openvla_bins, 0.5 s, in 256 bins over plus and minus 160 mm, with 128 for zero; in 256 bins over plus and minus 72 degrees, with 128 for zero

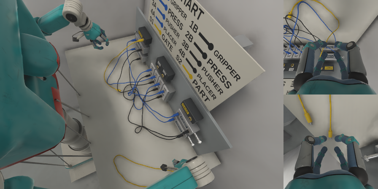R 167 335 627, -2 48 88, 80 -52 31, 32, tips 0 -23 123, 23 0 123, 0 23 123, -23 0 123. L -206 -272 765, 31 29 90, -89 -24 38, 30, tips 0 22 123, 22 0 123, 0 -22 123, -22 0 123. Base. Camera 764, 9 -47 -88

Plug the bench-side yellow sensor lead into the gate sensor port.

126 130 132 128 128 128 66 128 128 128 128 128 128 128 128 128 128 128 128 128 128 128 128 128 128 61 128 128 128 128 128 128 128 128 128 128 128 128 128 128 128
